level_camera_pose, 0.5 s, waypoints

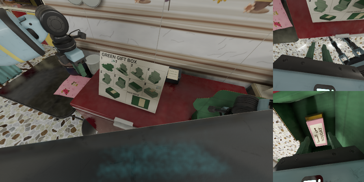R 441 550 178, 12 99 -7, 29 3 96, 62. L -257 324 363, 0 100 0, 80 0 -60, 24. Base. Head -8 52. Camera 608, 0 79 61, 100 0 0
R610638295512599493529503596062 L436581341500600500580500440024 B500500500 E500500

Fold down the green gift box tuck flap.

R609590295489599503529500596062
